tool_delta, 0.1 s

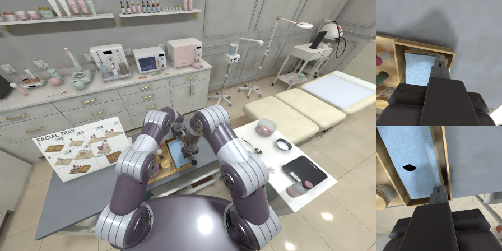R 6 745 388, -3 100 7, 91 0 41, 4. L -66 745 543, -2 100 6, 91 0 41, 4. Base. Head 0 48. Camera 803, 0 75 67, 100 0 0

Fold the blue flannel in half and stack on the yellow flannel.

R503494474500500500498 L502494475501500500496 B500500500
